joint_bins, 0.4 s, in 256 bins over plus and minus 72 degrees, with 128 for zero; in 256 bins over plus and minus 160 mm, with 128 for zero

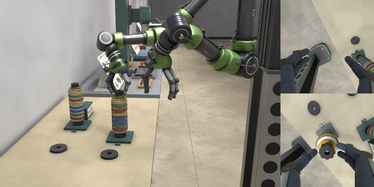R joints -22 38 51 33 -113 57, 576 45 242, 0 1 -100, 88 -48 -1, 50, tips 0 -34 146, 12 33 146, -12 33 146. L joints 36 -8 130 38 -102 126, 381 357 332, 0 -1 -100, 84 -55 0, 90, tips 0 54 145, 12 -53 146, -12 -53 147. Torso joints 842. Base. Camera 355 1358 631, 9 -95 -29, -100 -9 -1

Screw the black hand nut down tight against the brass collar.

128 128 128 128 128 128 74 128 134 128 128 122 128 128 123 128 128 128 128 128 128 128 181 128 128 128 128 128 128 128 128 128 128 128 128 128
